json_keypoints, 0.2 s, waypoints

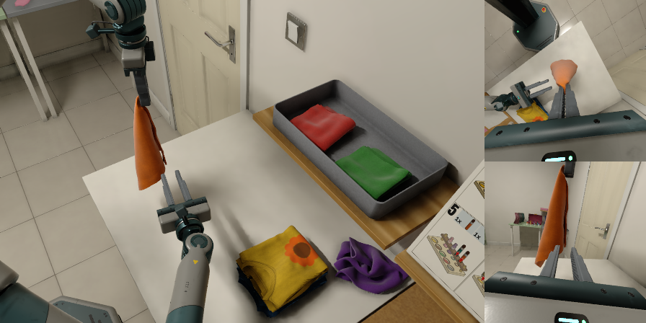R 559 -33 222, 20 98 -4, 98 -20 0, 28. L 562 68 427, 0 0 -100, 43 91 0, 4. Base. Camera 304 -800 1115, 37 58 -73, 84 -54 0
{"right": {"points": [534.0, -150.8, 226.5, 534.9, -28.5, 222.4, 582.3, -38.4, 222.2]}, "left": {"points": [561.0, 67.7, 547.1, 566.5, 78.5, 427.2, 556.5, 57.2, 427.1]}, "base": [0.0, 0.0, 0.000]}

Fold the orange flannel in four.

{"right": {"points": [537.1, -144.5, 227.1, 539.1, -22.2, 222.3, 586.4, -32.5, 222.4]}, "left": {"points": [561.1, 67.6, 547.2, 566.2, 77.7, 427.3, 557.1, 58.0, 427.2]}, "base": [-0.1, 0.1, 0.000]}
